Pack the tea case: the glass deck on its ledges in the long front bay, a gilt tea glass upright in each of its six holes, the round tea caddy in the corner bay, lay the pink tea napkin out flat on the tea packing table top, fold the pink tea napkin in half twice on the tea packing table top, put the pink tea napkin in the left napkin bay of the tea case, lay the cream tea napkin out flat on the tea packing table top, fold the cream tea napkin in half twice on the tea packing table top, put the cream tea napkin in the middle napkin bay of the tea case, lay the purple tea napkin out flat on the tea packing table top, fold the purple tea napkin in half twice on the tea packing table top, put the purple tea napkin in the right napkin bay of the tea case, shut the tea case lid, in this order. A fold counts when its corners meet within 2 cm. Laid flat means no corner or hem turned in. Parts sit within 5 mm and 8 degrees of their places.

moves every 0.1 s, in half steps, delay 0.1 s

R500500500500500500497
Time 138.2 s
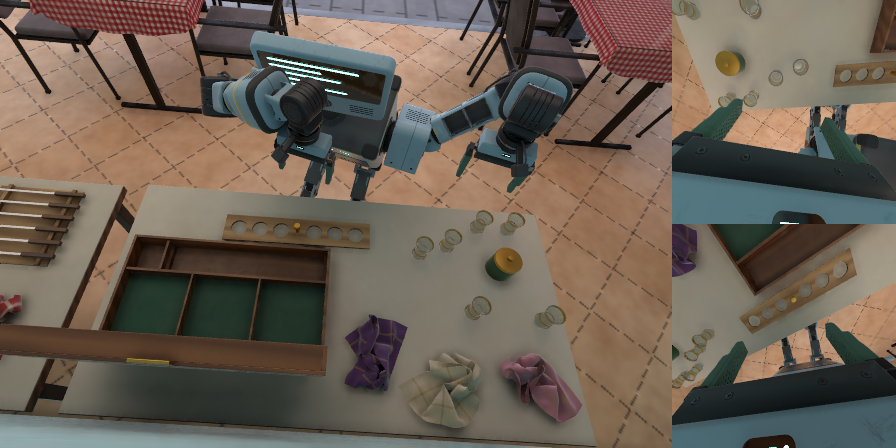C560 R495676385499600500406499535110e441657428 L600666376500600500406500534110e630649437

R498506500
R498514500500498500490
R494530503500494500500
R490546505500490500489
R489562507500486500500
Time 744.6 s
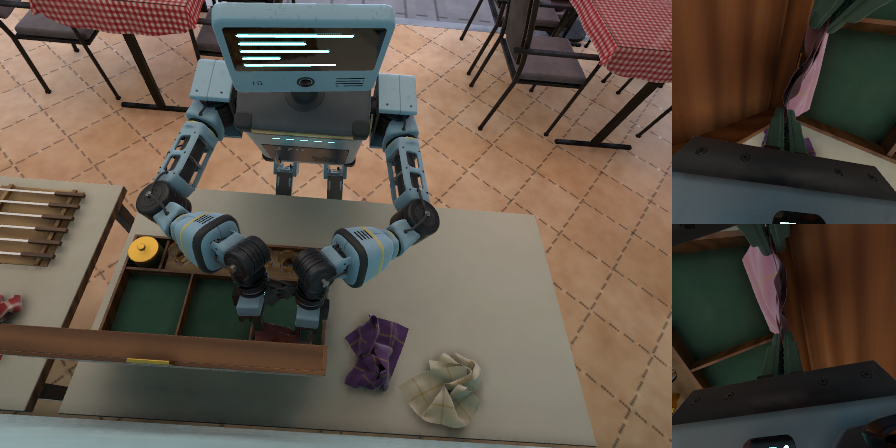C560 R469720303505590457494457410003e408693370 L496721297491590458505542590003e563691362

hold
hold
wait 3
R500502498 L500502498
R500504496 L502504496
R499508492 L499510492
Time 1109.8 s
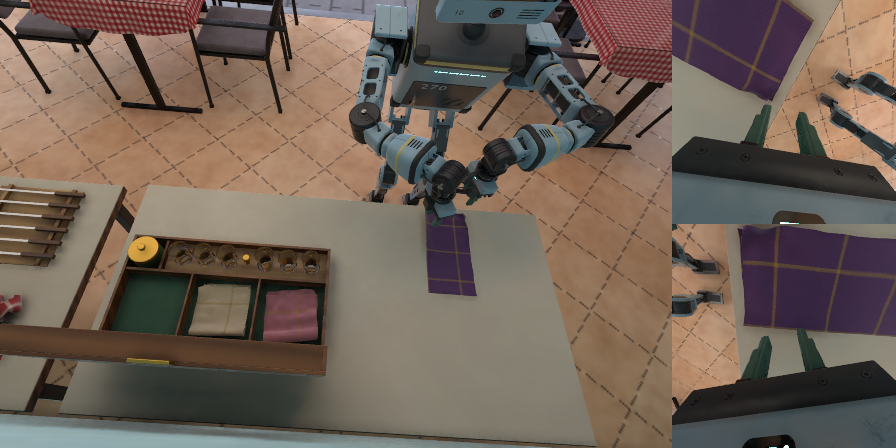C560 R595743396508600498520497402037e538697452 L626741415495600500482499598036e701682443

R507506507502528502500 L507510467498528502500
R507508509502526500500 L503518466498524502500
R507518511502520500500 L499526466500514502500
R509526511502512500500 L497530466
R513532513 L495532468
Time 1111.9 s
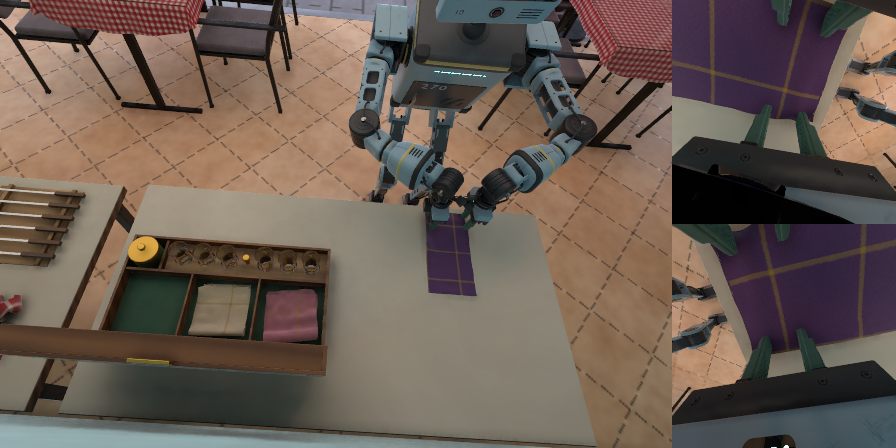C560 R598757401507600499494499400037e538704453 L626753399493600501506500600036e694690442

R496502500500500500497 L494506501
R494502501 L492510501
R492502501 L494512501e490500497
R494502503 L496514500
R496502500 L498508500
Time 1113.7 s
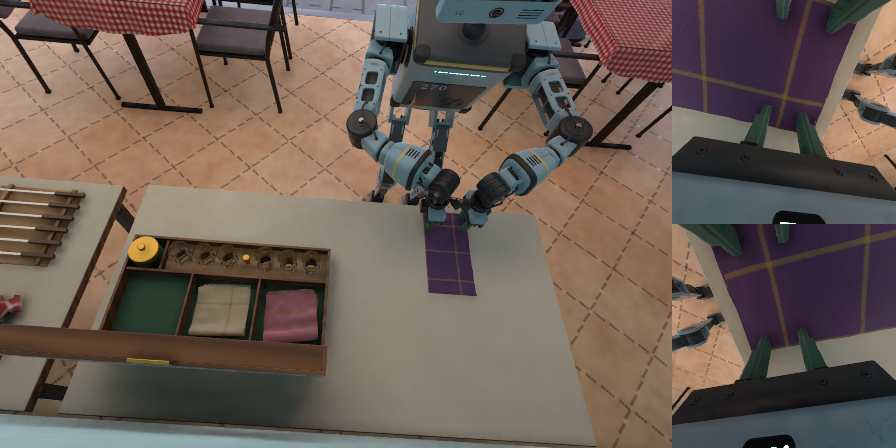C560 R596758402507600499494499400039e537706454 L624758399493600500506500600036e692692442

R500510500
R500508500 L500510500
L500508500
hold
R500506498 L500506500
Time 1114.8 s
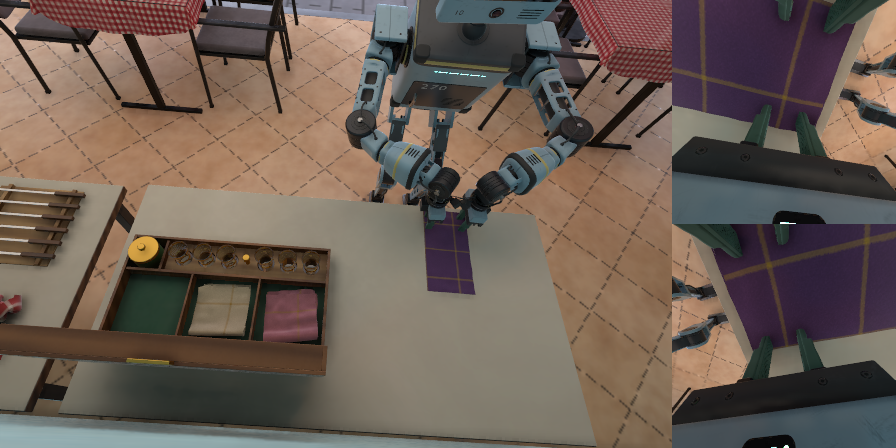C560 R596758404507600498493499400035e535706455 L624758402493600500506500600036e693692442

R502506520 L504506520
R502506520 L504506520
R502506520 L502506520
R500506520500498500505 L502506522
R500508520 L502506520
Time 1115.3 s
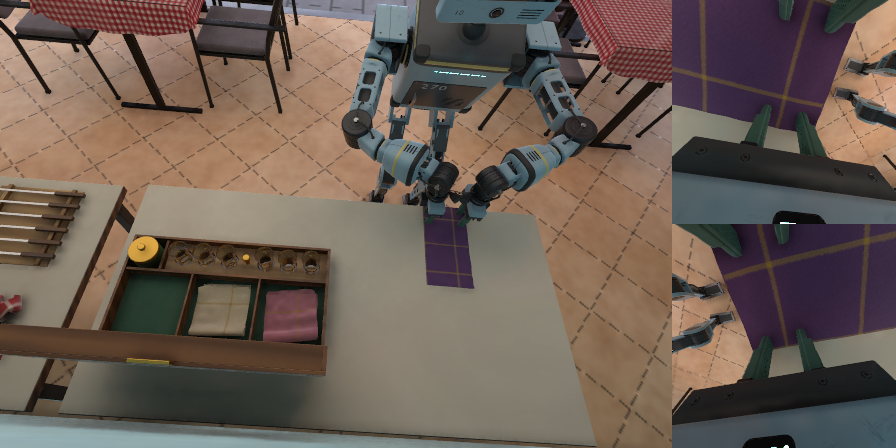C560 R597758408507600498493499400035e533707455 L625758406493600500506500600036e696692442

R502506518 L504506518
R501506514502500502495 L503506514
R499506510 L503506508
R499506506500500500500 L501506506
hold
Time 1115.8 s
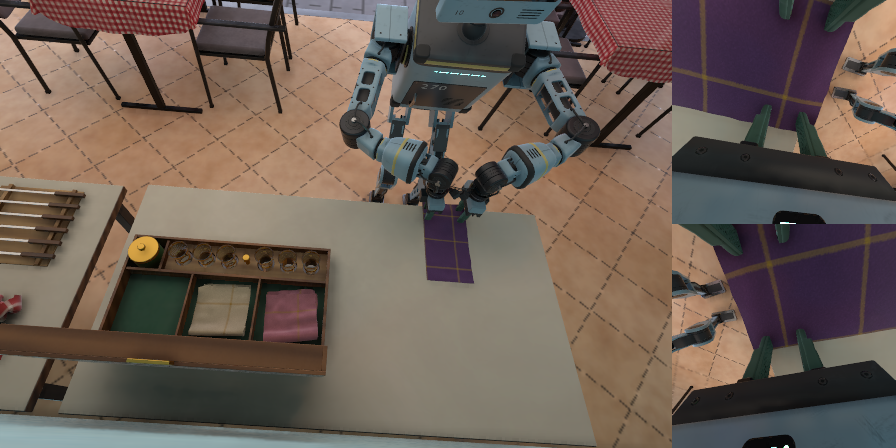C560 R597758412507600498494499400034e531708456 L625758410493600500506500600036e698692443

hold
hold
R500502502500500500505 L502502500
R500496502 L500496500
R500482500498500500500 L500482500498500500500
R500470500496500500495 L500470500496500500500
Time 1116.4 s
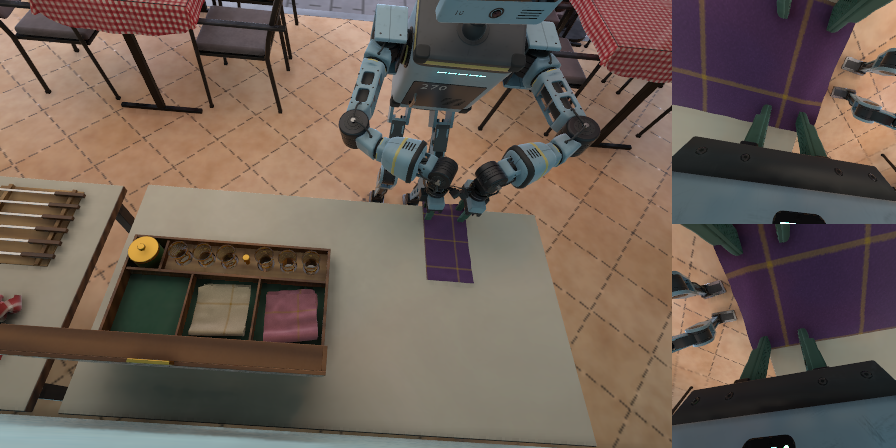C560 R597757412507600498494498400039e531707456 L625756410493600500506501600036e698691443

R500468502492500501497 L502468502492498501500
R500474504486500501500 L500472504486498501504
R501484510478500502500 L501482508478500502500
R501492516472500502500 L501492514472500502500
R504498518470500503500 L504498518470500501500
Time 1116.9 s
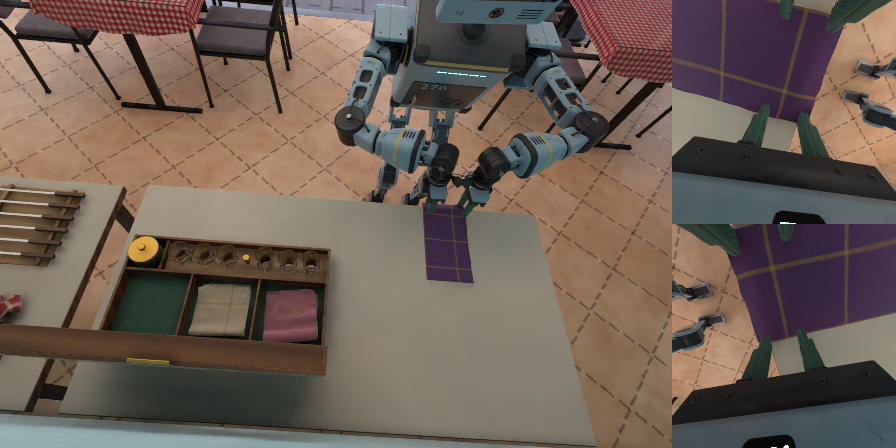C560 R597751414506598481494482402036e526705458 L625750412492598483505517598040e703687443

R504500518468500503503 L504498520470500501500e518488504
R504500520468500501500 L504498518470500503500e516490505
R502498520470500501500 L502498518470500503500
R502498518470500503500 L502500518470500503500
R504500518470500503500 L504502518468500503504
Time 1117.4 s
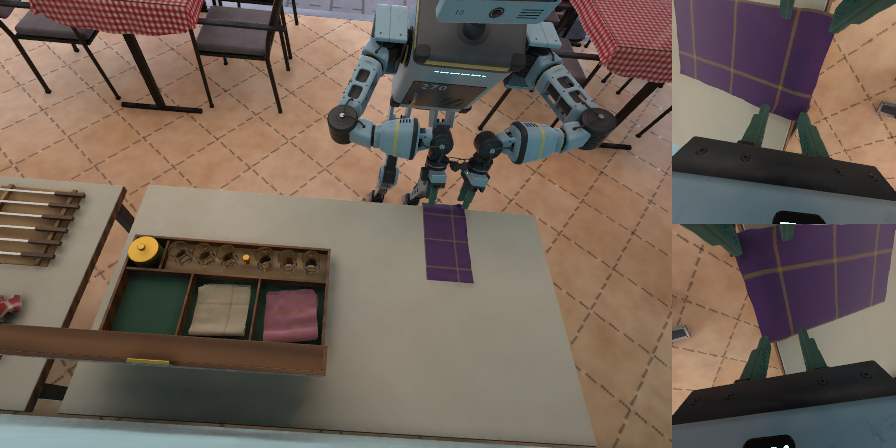C560 R598750419505590456494456410039e521707460 L626749416490590458504542591040e707686444

R504500518470500503500 L504500518468500501500
R502500518468500503503 L502500518470500501500
R501500516468500503500e500510504 L500500518470500503500
R503502516470500503504e504510502 L501502516468500503500
R505506514470500503500 L501506514468500501500
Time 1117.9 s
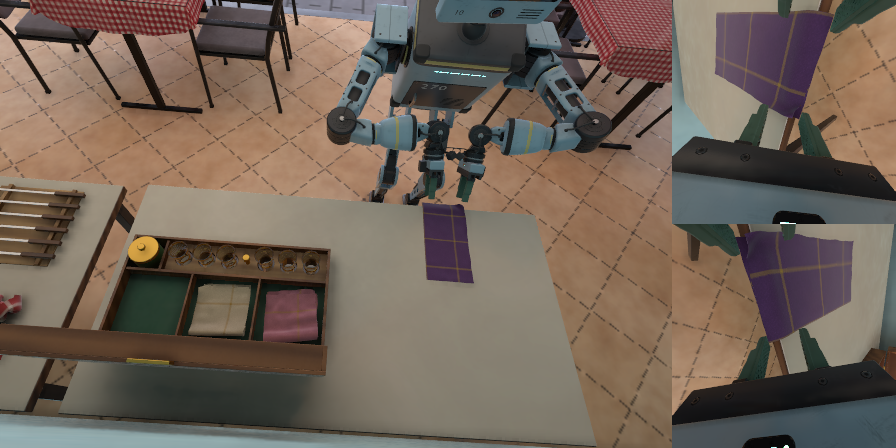C560 R599750424503571429495429429043e520711462 L627750422489572431503569572044e706690444

R503512512470500501500 L501512512470500501500
R501514510468500501500 L501514510470500503500e478528498
R499514510468500503500 L501514510468500503504e474530498
R501514510468500503500 L501514510468500501500e472532498
R501514508468500503503 L501516510468500501500e470534499
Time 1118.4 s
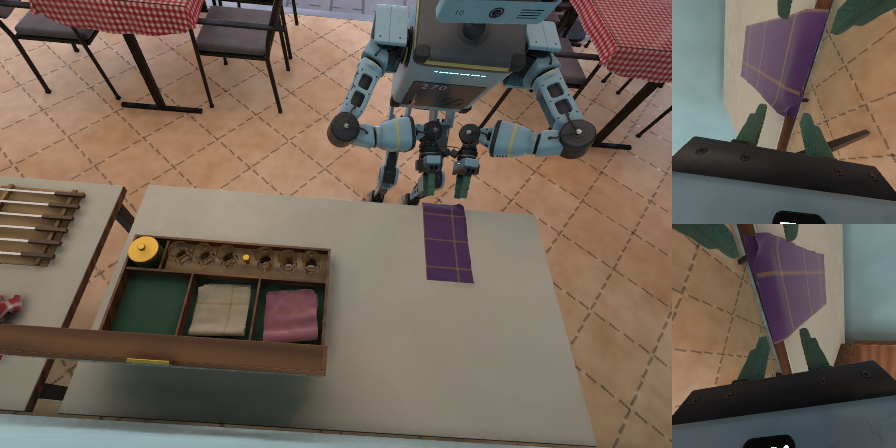C560 R599754426502547412496412453043e522718464 L627753425488548413502587548048e699698444

R501516508470500503500 L501516508468500503500e472538502
R501516506470500503500 L501516506470500503500e481548508
R498516502468500503500 L498518502470500503500e487556513
R498518500468500503500 L498518500468500503503e492560519
R500516500470500501500e513532515 L500516500468500501500e496558520
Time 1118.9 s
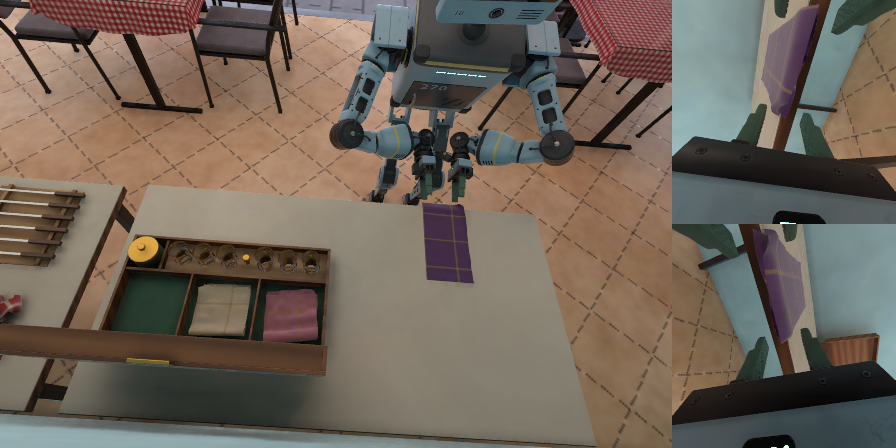C560 R599758427501519402498402481046e526725466 L627757426487520403500598520050e694712446

R500516500470500501500e508542523 L500516500468500501496e496554520
R500514498468500503500e506544528 L500512498468500503500e498550522
R500508496468500503500e506540528 L500508496468500503500e500544522
R502504496468500503500e508538527 L501506494470500503500e502540522
R502502496470500503500e508534525 L501504494470500503500e502538522
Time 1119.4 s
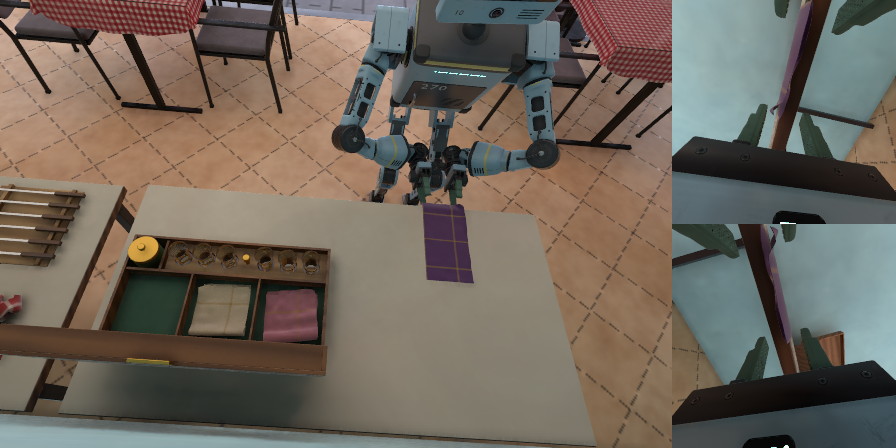C560 R599761427501489401500401511046e528736473 L627760425487491401498600491046e694725452

R499504494470500503500e508532525 L501502494468500501500e500536522
R499502492470500503500e510530523 L499502492470500501500e498534522
R499502488472500502500e510526521 L499500488472500502500e500530522
R497500484476500500500e510522519 L499500486476502502500e502526520
R497500488482498502500e507512509 L499500488484502501500e503520516
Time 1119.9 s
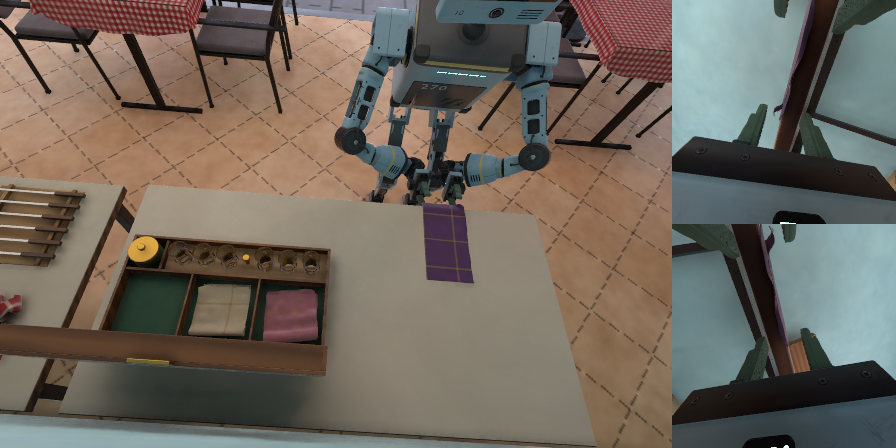C560 R599761424501463407501407537046e531743479 L627761423487464408497593464046e693734458

R499498494490500501500 L501500492490500501500e503512510
R500500496496500500500 Le503506506
hold
hold
hold
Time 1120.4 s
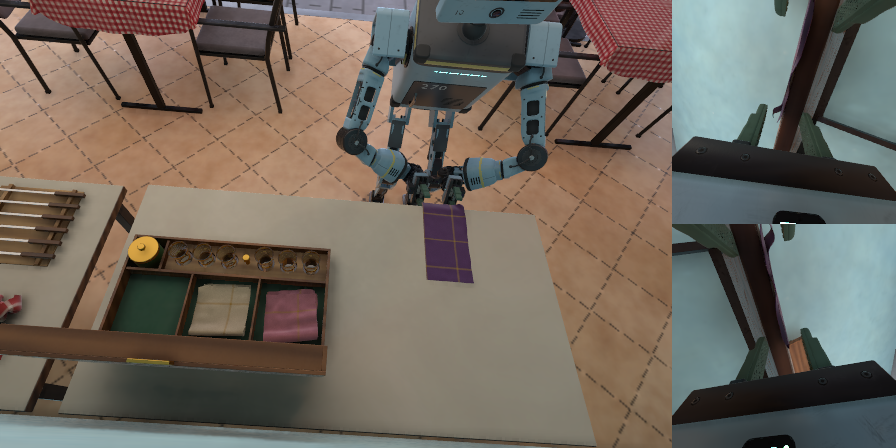C560 R599761423502458409502409542046e532744479 L627761421487460409497592460046e694736460

R500494498504500500503 L500494498504500500503
R500490498508500499497 L500488496508500499500e516498501
R500488498510500499500 L500486496510500499494e520500504
R502488496508500499496 L498490498510500499493e518500504
R499486494508500499500 L500490498508500499500e518500504
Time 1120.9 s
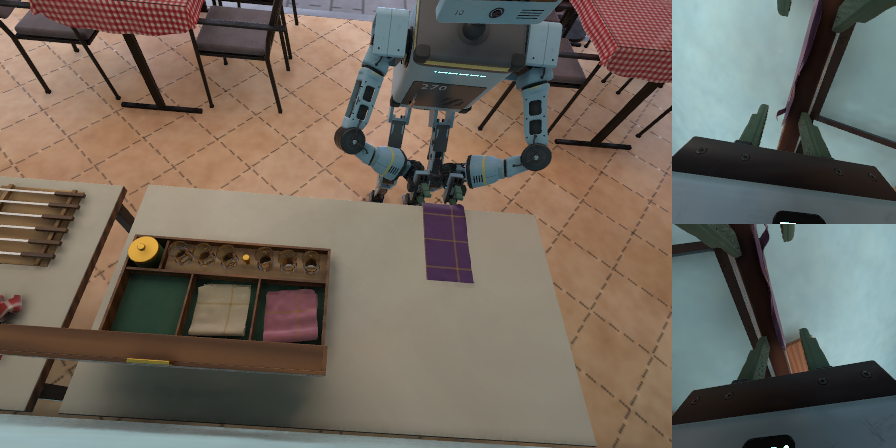C560 R599759422502464407501407536043e530742479 L626758421487466407497594466042e698735460

R500486496510500499500 L500488496508500499500e518500504
R500488496510500499500 L500488496508500499500e518500504
R500488496508500499500 L500486498508500499500e518500504
R498486496508500499503 L500486496508500499500e518500504
R498488496508500499492 L502488496508500499492e516498505
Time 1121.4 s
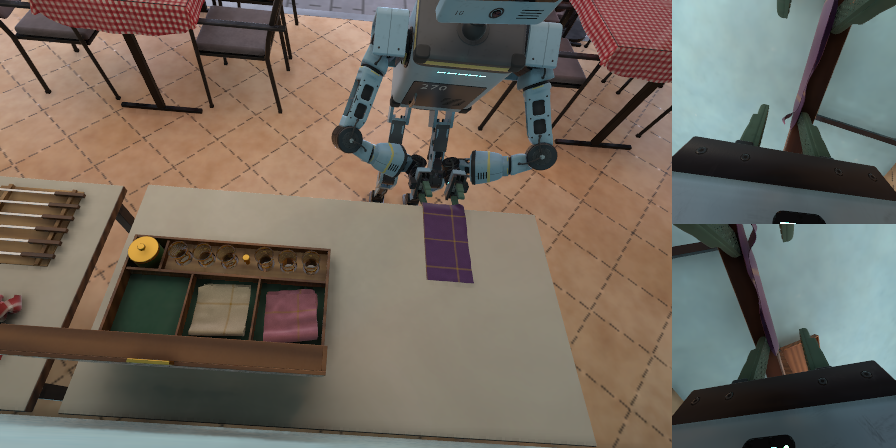C560 R598756421502473404501404527046e527740478 L627755420487474404498597474042e702736462

R498494496508500499500 L500494496508500499500e510498503
R500502496506500499489 L500502496506500499493
R500508498506500499500 L498508498506500499500
R500508498506500499494 L500506498506500499495
R500506498506500499500 L500506498506500499500
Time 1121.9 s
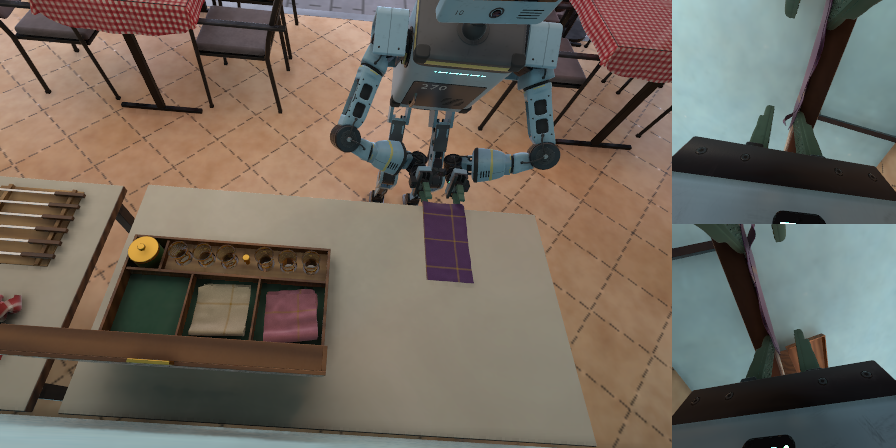C560 R598756420501479402500402521023e526739478 L626755419487480403498598480023e704736462

R500506498506500499494 L500506498506500499494
R500506498506500499500 L500506498506500499500
R500506498506500499494 L500506498506500499494
R500506498506500499500 L500506498506500499500
R498506498506500499497 L500506498506500499495
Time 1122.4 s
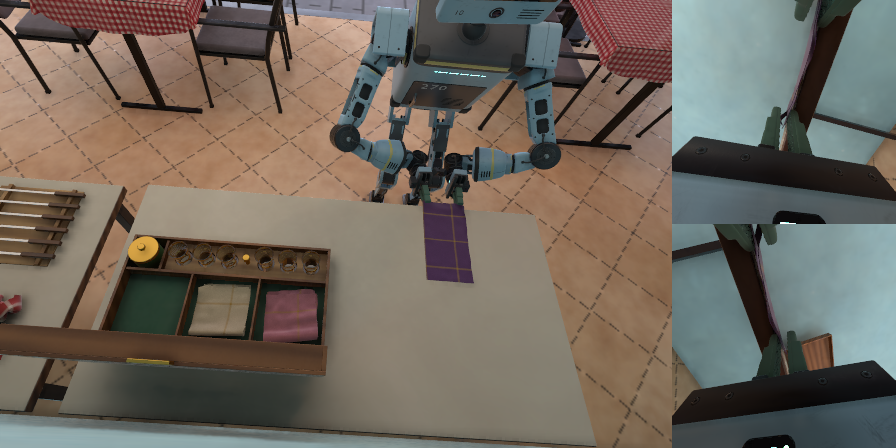C560 R598758420501485401500401515011e525739478 L626757419487486402499599486011e705735462

R500506498506500499500 L500506498506500499500
R500506500506500499495 L500506500506500499495
R502504500506500499500 L500506500506500499500
R500504498 L500506500506500499500
R500504498502500500500
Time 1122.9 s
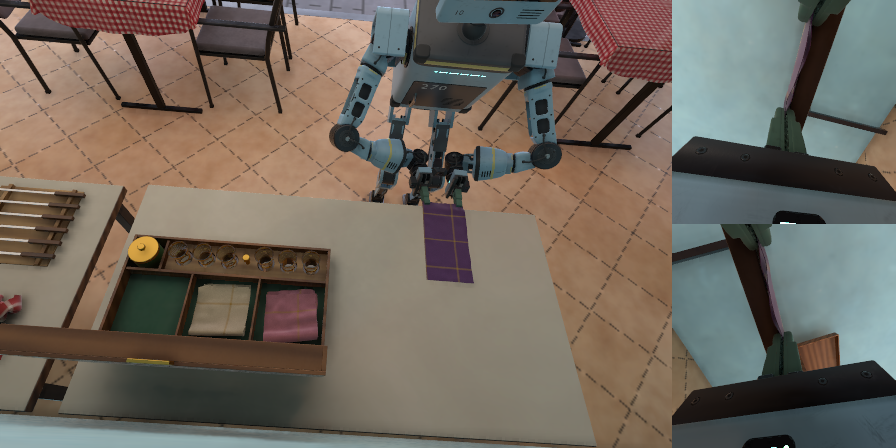C560 R598759420501489401499401511002e525739478 L626758418487491401499600491002e705735463

hold
hold
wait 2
R500496500504500502500 L500496500502500500500
R500490502506500501500 L500488502506500499500
R500478502510500499500 L500478502510500499500
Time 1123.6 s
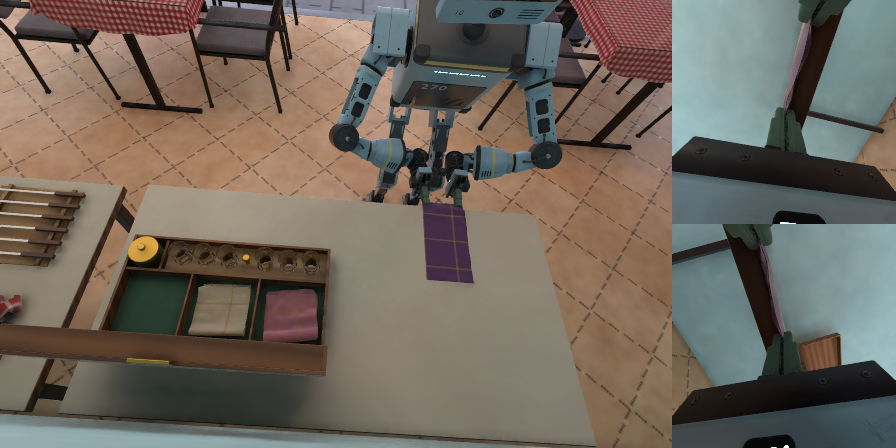C560 R598758420501492400500400508002e524739478 L626757419487494401499600494002e706735462

R500470504516500499500 L500470502514500499500
R500462504522500498500e489478487 L502464504522500500500e513474485
R500458504526500498500e491476483 L502460504528500500500
R500458504530500497500e493476485 L500460502530500497500
R500460504530500497500e495478484 L500460504530500497500
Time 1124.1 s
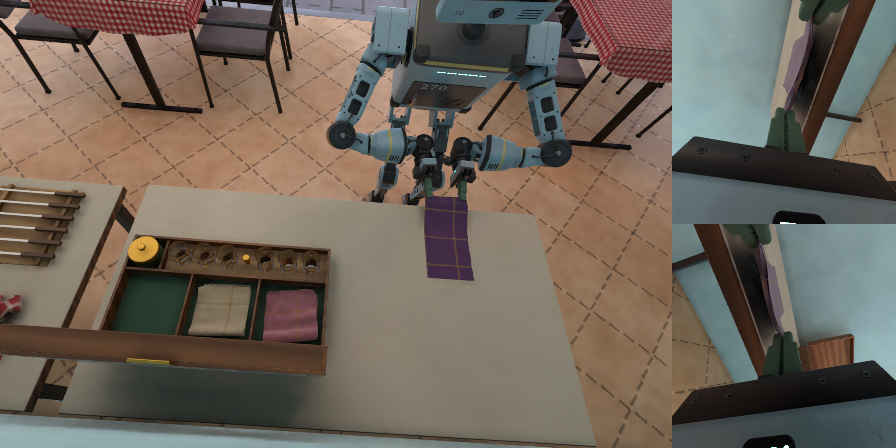C560 R598748421501514401498401486002e521733475 L627747419487516402500599516002e709728459

R500460504530500497500e500476482 L500460504528500498500
R500460504530500497500 L500460504530500497500
R502460504530500497500 L502458504530500497500
R502460504530500499500 L500460504530500497500
R502458504528500500500 L500458504528498500500
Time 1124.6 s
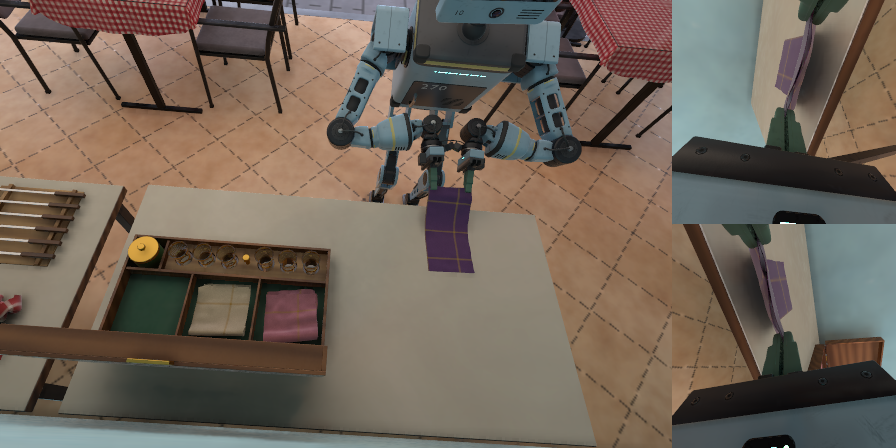C560 R598738422502539408497408461002e521728471 L627737420487540409502592540002e710723456

R501458506526502498500 L500458504526498500500
R499458506526502498500 L498456504526500498500
R501456506524500498500 L498454504526500498500
R501454506524500498500e518466474 L499456506524500498500e484466479
R500452504524500500500e513452469 L499456506524500498500e486452477
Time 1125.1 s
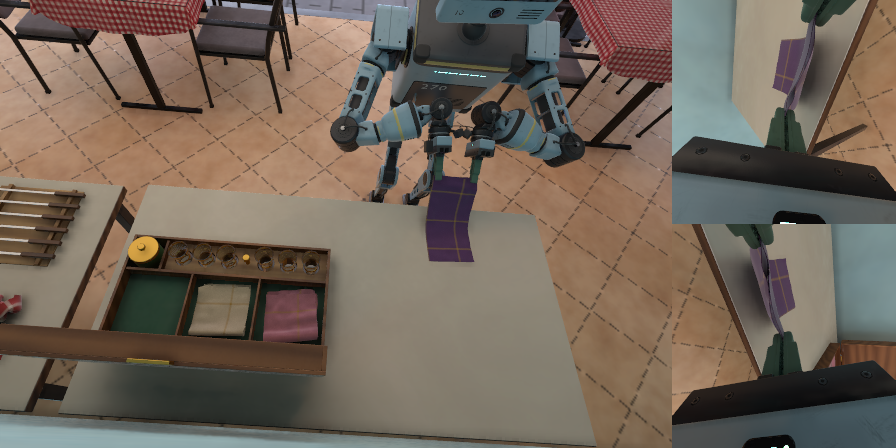C560 R598725424503562421495421438002e527720463 L627724422488563423503578563002e705714450

R500454504524500500500e512444471 L501454506524500498500e492442477
R503456506524500498500e510442473 L502454504524500498500e496438480
R503456506526500498500e508440475 L502454504524500498500e497438484
R501454506526500498500e506440479 L501454506526500498500e497438486
R501454506522500498500e505440484 L499454508522500500500e499438490
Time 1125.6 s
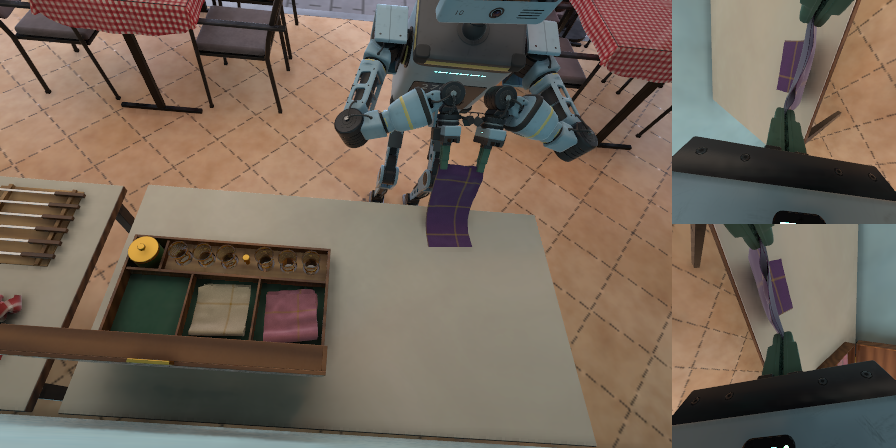C560 R599712425503578438495438422002e529704456 L627711423489579439504561579002e703697445

R501454506518500498500e503440486 L499454508518500500500e499436494
R501452506516500499500e501440490 L501454506518500498500e501436494
R501452508516500499500e501442492 L501452506516500499500e500438498
R501452506516500499500e501444494 L501452506516500499500e500438502
R501452506516500499500e500446498 L501454508516500499500e502438502
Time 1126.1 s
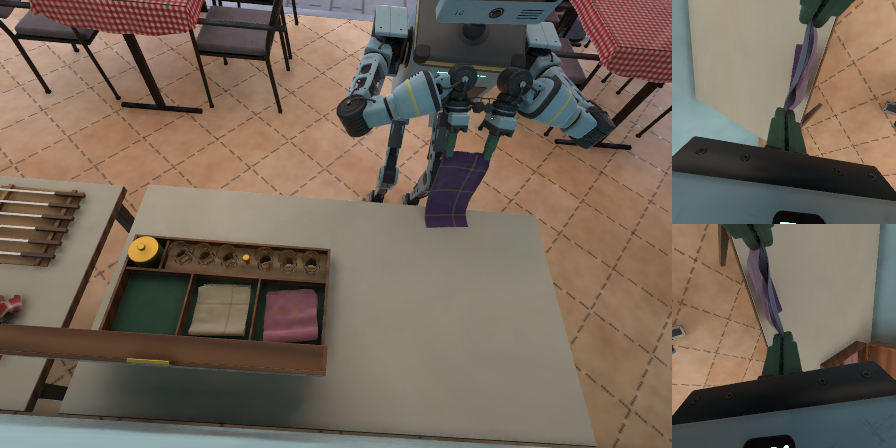C560 R599699427504587451494451413002e530688453 L627698425490588453504548588002e703680444

R501454506516500499500e504452498 L501456506516500499500e503444508
R501456508514500499500e504452500 L499456506514500501500e501444506
R501462506512500499500e498450504 L501460506514500501500e501450510
R498466504512500499500e495452506 L503464506512500499500e503450512
R498476504510500499500e495462506 L500474504508500499500e503462510
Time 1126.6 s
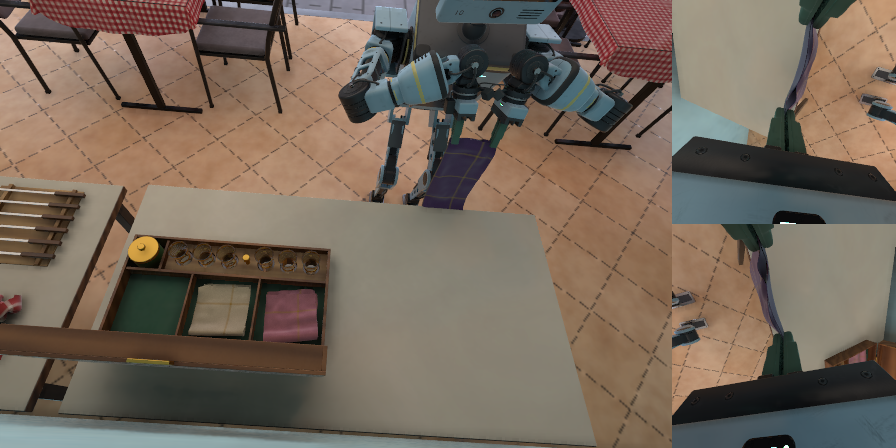C560 R599688429505592461494462408002e530677453 L627688427490593464504537593002e704668445

R500486502e496474504 L498484504504500500500e501472508
R500494500502500500500e498486502
L500498500
hold
hold
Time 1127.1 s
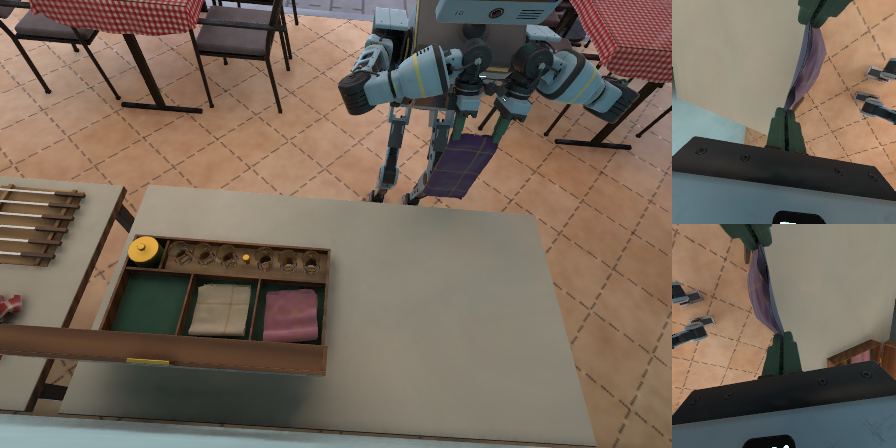C560 R599686429505594465494465406002e529671454 L627685427491594467504534594002e704661447

hold
hold
hold
hold
hold
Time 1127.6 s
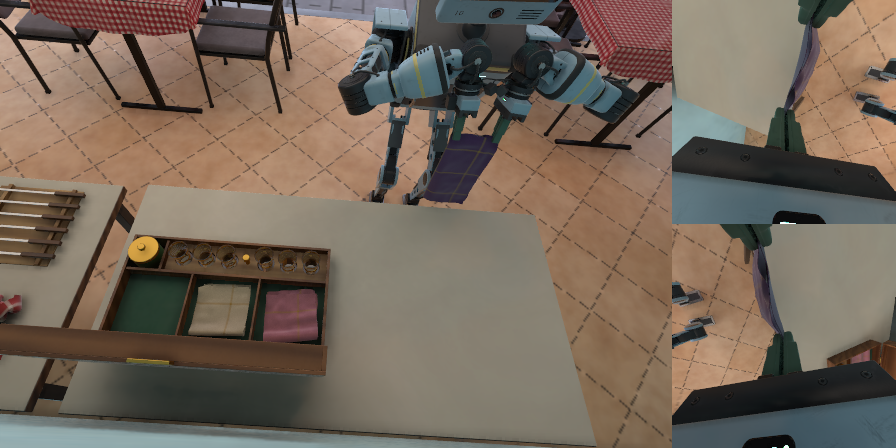C560 R599686429505593465494465406002e529671454 L627685427491594466504534594002e704661447

hold
hold
hold
hold
hold
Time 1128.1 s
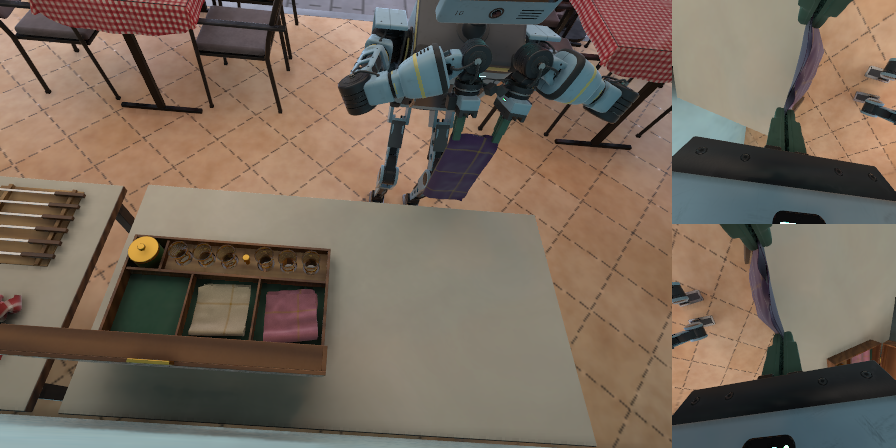C560 R599686429505593465494465406002e529671454 L627685427491594466504534594002e704661447

hold
hold
hold
hold
R500502498 L500504498
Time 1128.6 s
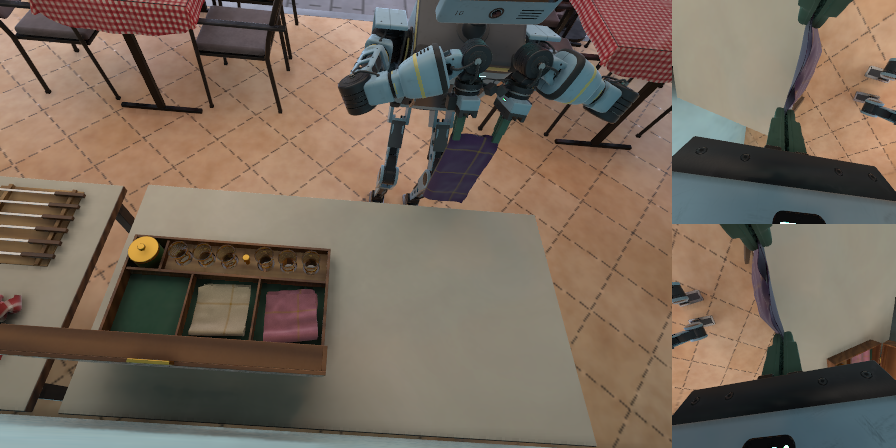C560 R599686429505593465494465406002e529671454 L627685427491594466504534594002e704661447

R502508496e494492504 L500508496e504492504
R501516492e488490505 L499516494e508490505
R499522490e488494505 L501520490e506496503
R497524484e487494507 L498524482502500500500e506506499
R496520478e489488507 L496520476
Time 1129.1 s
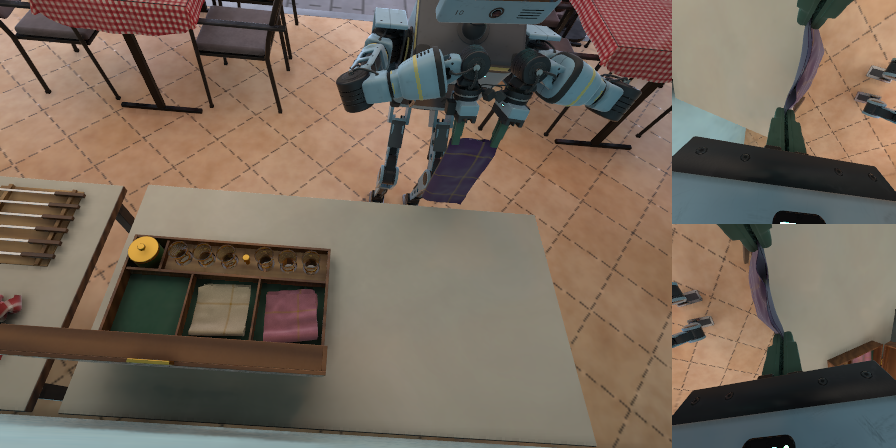C560 R599690427505593465494465406002e526669456 L627689425491594467504533594002e706661448

R498512472502500500500e495480506 L496512472502500500500
R497506466e499476506 L497508468502500500500
R497504462502500500500e502490502 L499506464502500500500
R497502462504500500500e510496497 L499504462502500500500
R499504462 L499502464502500500500
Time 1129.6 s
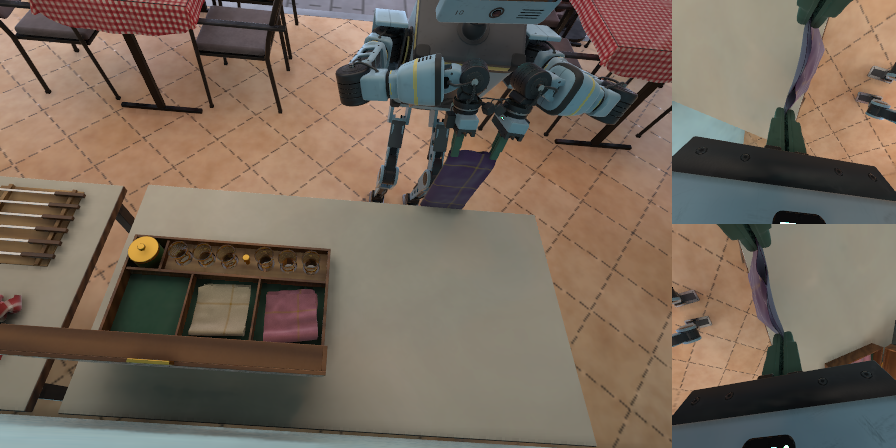C560 R598692418505594467494468406002e527666457 L626692416491595469505531595002e704663446

R497502464502500500500 L497502466502500500500
R497504464502500500500 L497504464502500500500
R497504464502500500500 L499504462502500500500
R497508466 L501506464502500500500
R497512468 L499510468
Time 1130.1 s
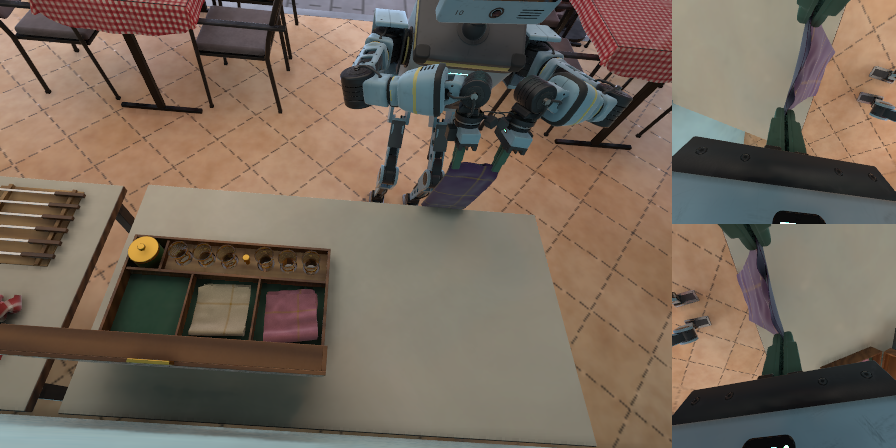C560 R597693408505595469494470405002e529666455 L626692406491595471505529595002e701664445

R497516468 L499516470
R497518468 L499520470498500500500
R497522470498500500500 L497522470
R498524472 L496522472498500500500
R498522472498500500500 L496520472
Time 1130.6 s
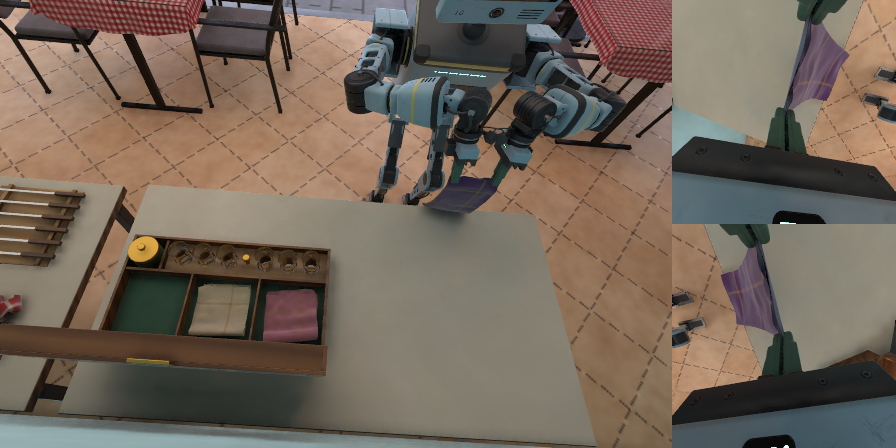C560 R597699400505595469494469405002e531669454 L626697398491595471505530595002e698667444

R500520472 L495520470498500500500
R500522472498500498500 L497522470498500500500
R499524470496500498500 L499524470
R499522470 L499522470496500500500
R500520472 L497522470
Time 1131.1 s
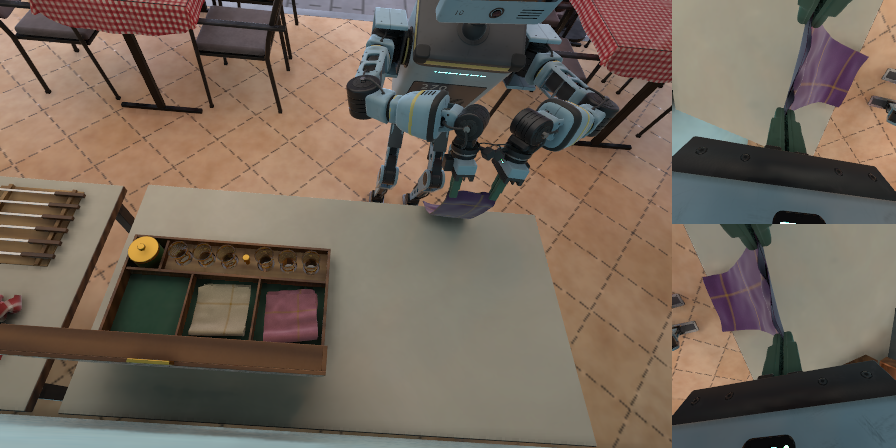C560 R597705391505594466494467406002e534673453 L625704389491595469505532595002e695671443

R500520472498500500500 L498522472
R499522470 L497524470498500500500
R497520470498500500500 L497522470
R497518468496500500500 L497520470498500500500
R495516468496500500500 L497516468496500500500
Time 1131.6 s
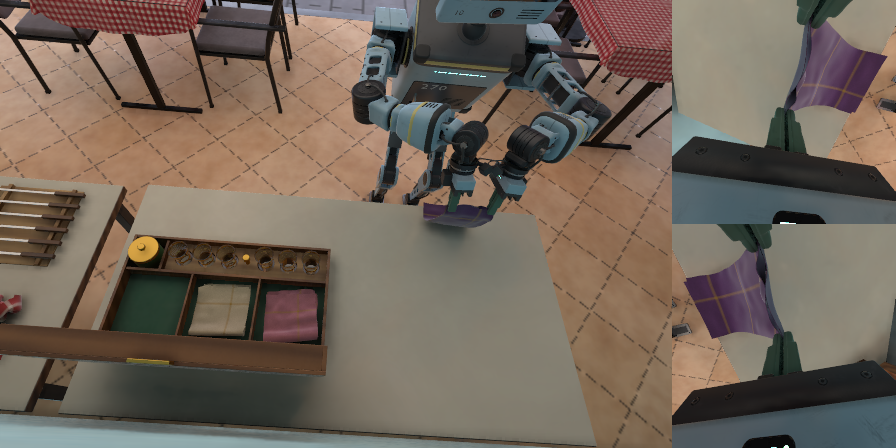C560 R596710384505594465494465406002e537676451 L624710382491594468505533594002e692674442

R495516466494500501500 L497516466492500501500
R497514466492500501500 L497514466492500501500
R499514466492500501500 L497512466492500501500
R499512466494500501500 L497510466494500501500
R497512466492500501500 L499512466494500501500
